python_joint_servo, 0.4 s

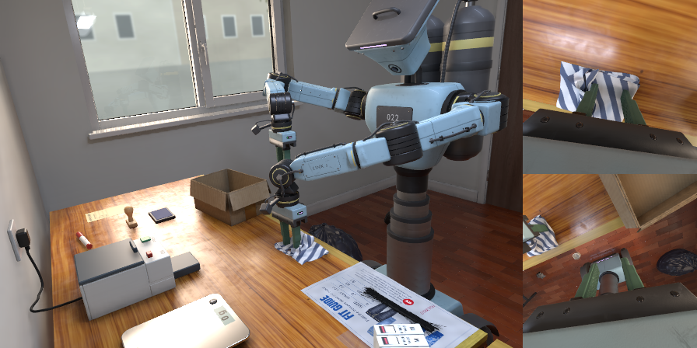R joints 114 43 -110 110 -75 81 -107, 419 -188 181, 1 0 -100, -17 -99 0, 40. L joints 86 -1 -106 51 94 -78 52, 544 11 17, 1 7 -100, 0 -100 -7, 42. Torso joints 181. Camera 1046 757 510, -47 -83 -30, -85 52 -9
right.servo_j([1.997, 0.746, -1.924, 1.916, -1.301, 1.417, -1.875])
right.gripper.move(0.040)
left.servo_j([1.496, -0.016, -1.848, 0.889, 1.641, -1.358, 0.908])
left.gripper.move(0.042)
torso.move(0.181)

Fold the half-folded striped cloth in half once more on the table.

right.servo_j([1.997, 0.745, -1.923, 1.914, -1.301, 1.417, -1.877])
left.servo_j([1.497, 0.038, -1.844, 0.948, 1.634, -1.345, 0.915])
left.gripper.move(0.068)
